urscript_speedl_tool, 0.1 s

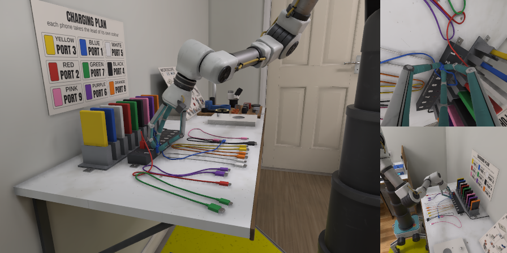R -109 245 731, -43 89 15, -84 -46 30, 5, tips 0 -16 200, 4 3 200, -4 3 200. Base. Camera 286, 0 25 97, 100 2 0

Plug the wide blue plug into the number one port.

speedl(in_tool([0.001, -0.015, -0.019, 0.00, 0.00, 0.00]), a=5)
rq_move(253)
set_thumb([0.000, 0.000, 0.000])
set_index([0.000, 0.000, 0.000])
set_middle([0.000, 0.000, 0.000])
set_base([0.000, 0.000, 0.00])
